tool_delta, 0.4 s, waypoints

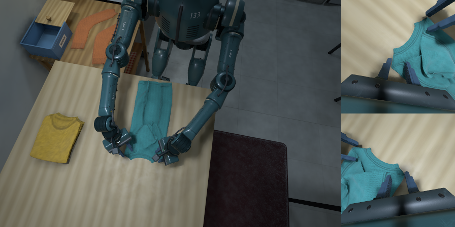R -175 861 111, 27 88 -39, -82 0 -57, 36. L -21 860 91, -42 90 -14, -32 0 95, 36. Base. Camera 884, 4 94 33, 100 -4 0

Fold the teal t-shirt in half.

R499500503500500500500 L499500503500500499500 B500500500
